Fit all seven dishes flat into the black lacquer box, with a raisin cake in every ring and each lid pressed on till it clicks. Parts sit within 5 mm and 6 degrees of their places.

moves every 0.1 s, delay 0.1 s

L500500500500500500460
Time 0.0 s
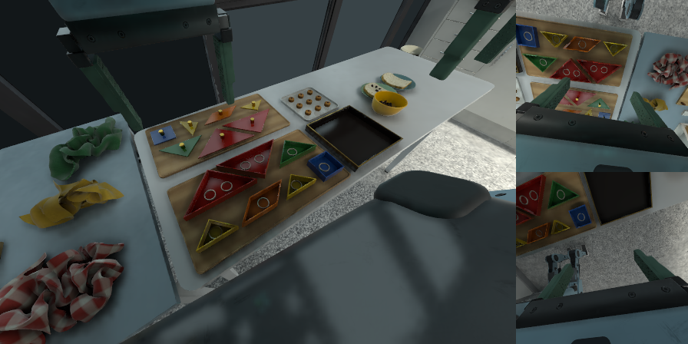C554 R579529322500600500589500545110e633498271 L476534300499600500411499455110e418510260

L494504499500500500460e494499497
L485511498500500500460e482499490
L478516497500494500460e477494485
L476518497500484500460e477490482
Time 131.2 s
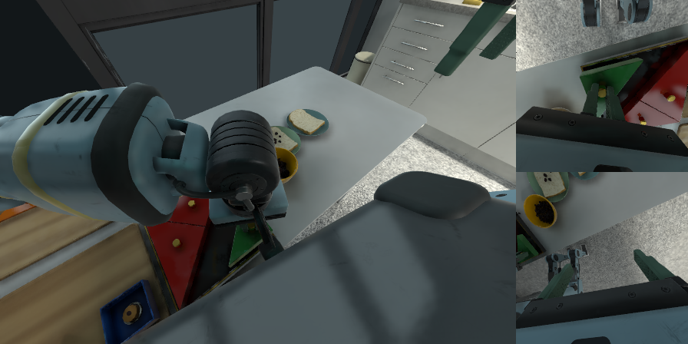C554 R579528321500600500589500545110e632498271 L496587280500600500401500483014e420528266

L499505500
L500505500
L500506500
L500506500
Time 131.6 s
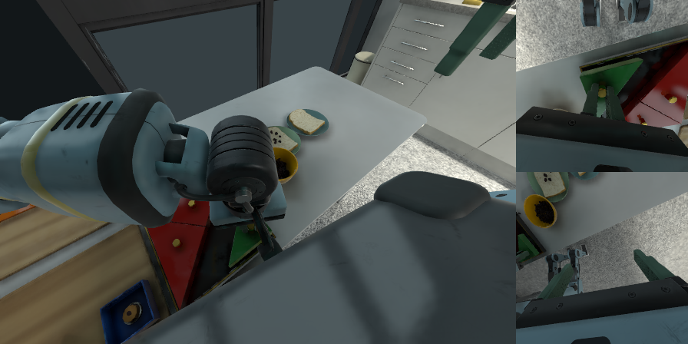C554 R579528321500600500589500545110e632498271 L496589280500600500401500483014e420529266

L500505500
L500505500
L500505500
L500505500
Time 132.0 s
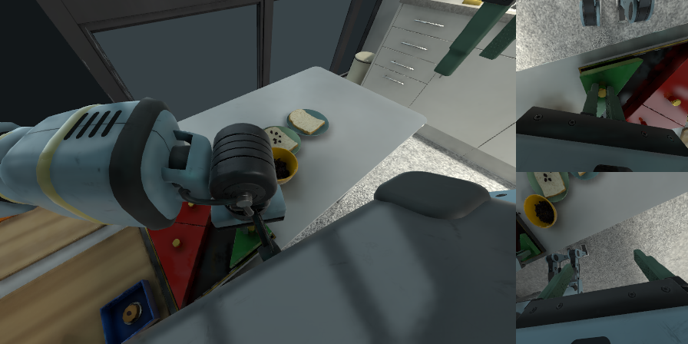C554 R579528321500600500589500545110e632498271 L495592280500600500401500483014e420531266

L500505500
L500505500
L500505500
L500505500
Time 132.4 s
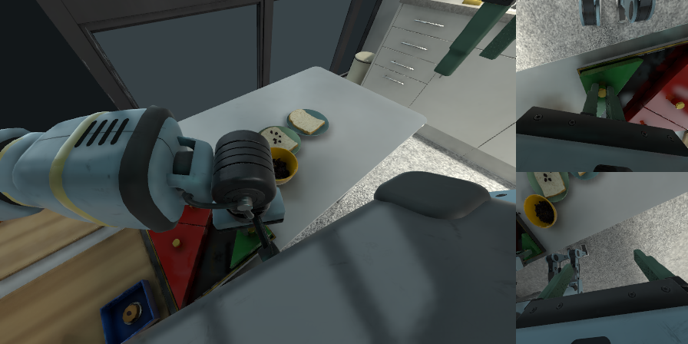C554 R579528321500600500589500545110e632498271 L495594280500600500401500483014e420532266

L500506500
L501506500
L500505500
L500505500
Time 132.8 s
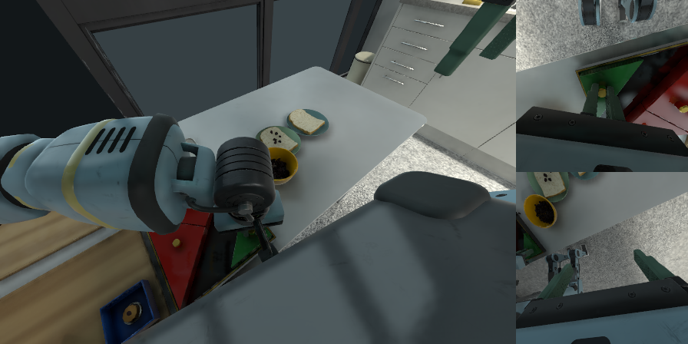C554 R579528321500600500589500545110e632498271 L496597280500600500401500483014e420534266

L500504500
hold
hold
L500501500500500499520
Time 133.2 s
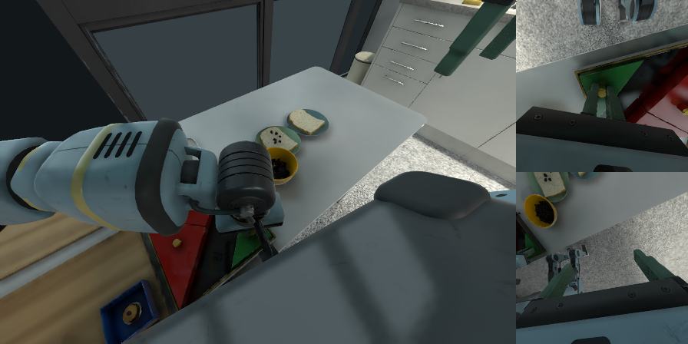C554 R579528321500600500589500545110e632498271 L496598280499600500401499483014e421534267

hold
hold
hold
L499494500
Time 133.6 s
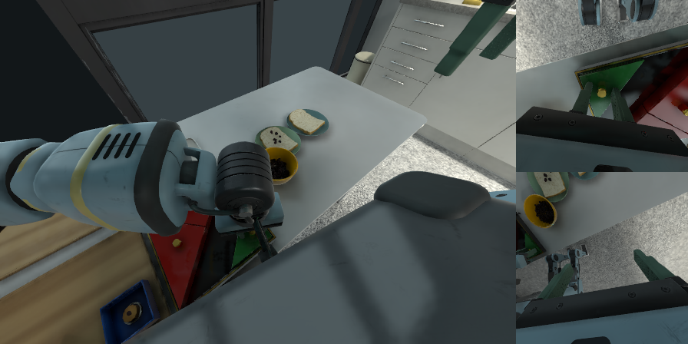C554 R579528321500600500589500545110e632498271 L496598280500600500401500483034e420534266

L498483500
L489477504500498500500
L474478509500493501500
L463485512499484501500
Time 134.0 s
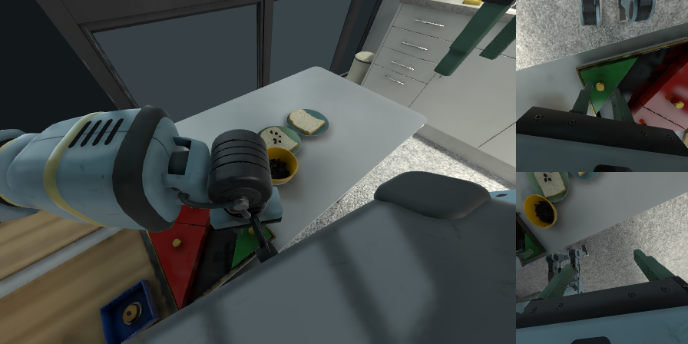C554 R579528321500600500589500545110e632498271 L492591281500600500402500481034e415530264

L460493513499474500500e468494482
L463499512500468500500e473495483
L467501511500465500500e476497484
L470501510500465500500e481498486
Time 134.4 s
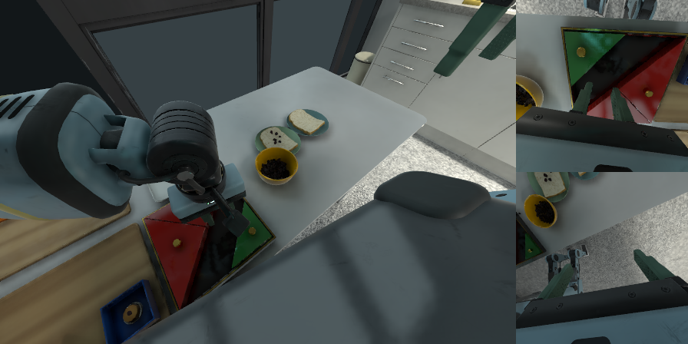C554 R579528321500600500589500545110e633498271 L476589287500600500417500444034e403528257

L470500510499464500500
L471499510499464500500
L471501510500465501500
L470500510500465501500
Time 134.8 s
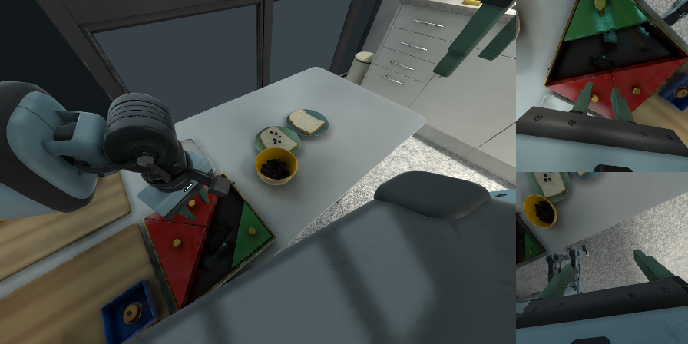C554 R579528321500600500589500545110e633498271 L463589291501600499458500409034e396528251

L470500510500465500500
L471500510500465500500e487498487
L471501510500464500500e489497488
L471500510499464500500e491496489
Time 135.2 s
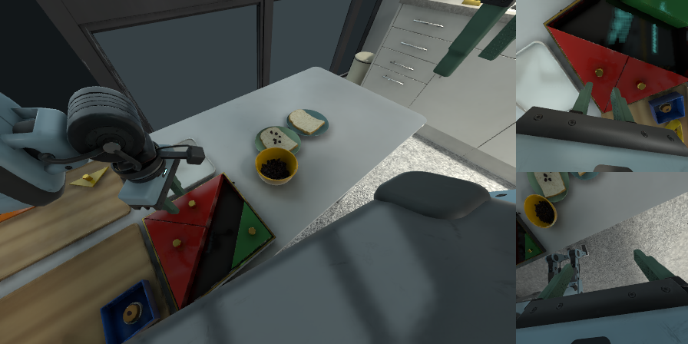C554 R579528321500600500589500545110e632497270 L450588295500600500510500401034e390527245

L471499510500465500500
L470501510500465501500
L471502509499465501500
L471500510500465500500
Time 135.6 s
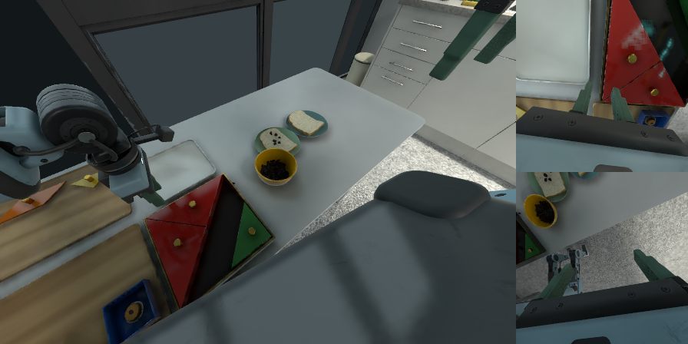C554 R579529322500600500589500545110e633499271 L437590299500600500560500420034e386529241

L471500510500465500500
L470500510500465500500
L470500510500465500500e495497493
L470500510500465501500
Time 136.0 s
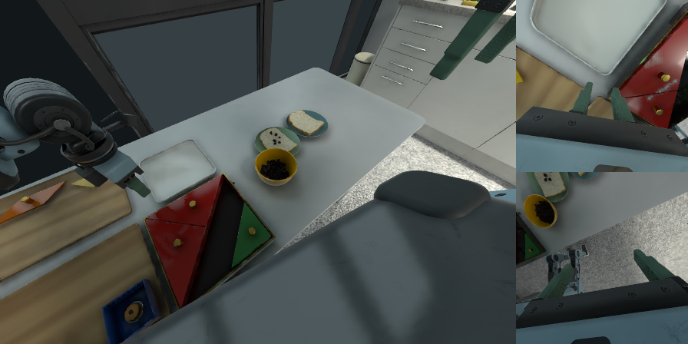C554 R579529321500600500589500545110e633499271 L424590304501600500592499461034e384529238

L471500510500465501500
L471499510500465500500
L471501509500465500500
L470501510500464500500
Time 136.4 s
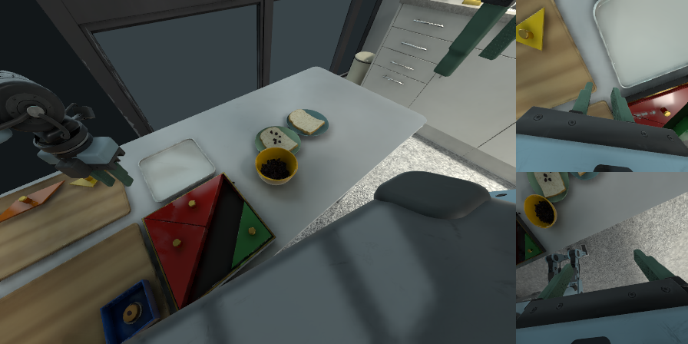C554 R579528321500600500589500545110e632498271 L411589308500600500599500514034e383528236

L470500510500465500500
L470500510500465500500e501499502
L471500510499465501500e503498503
L469500511500465501500e504498506
